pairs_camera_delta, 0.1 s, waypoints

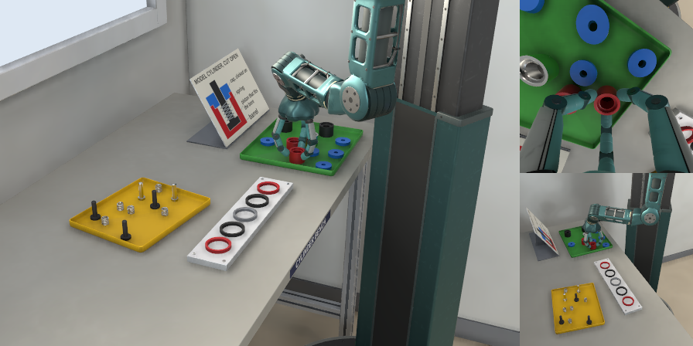R 94 -57 1736, -1 90 45, -40 41 -82, 36, tips 0 -25 153, 23 14 152, -23 13 152. Base. Camera 1576, 1 -90 -45

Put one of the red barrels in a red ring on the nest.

position x=-1 y=-1 z=+0 rotation rx=+0.1 ry=+0.0 rz=+0.2 grip=-16 thumb thumb_x=+0 thumb_y=+12 thumb_z=-5 index index_x=-16 index_y=-9 index_z=-7 middle middle_x=+15 middle_y=-9 middle_z=-7 | base forward=+0 left=+0 turn_left=+0.0
